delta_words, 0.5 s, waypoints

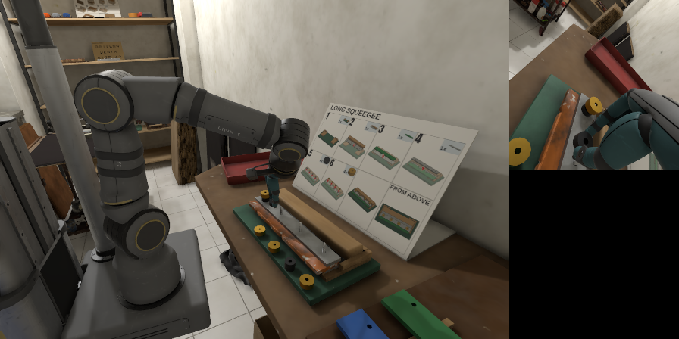R 31 338 576, 0 100 1, -17 -1 99, 8, tips 13 23 104, 13 51 106, 6 37 54. Base. Camera 1280, -2 40 91, 100 5 0

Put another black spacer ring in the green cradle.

R left 61 down 51 away 13 ccw 12 close 8t501509498i502489496m500501498 B500500500
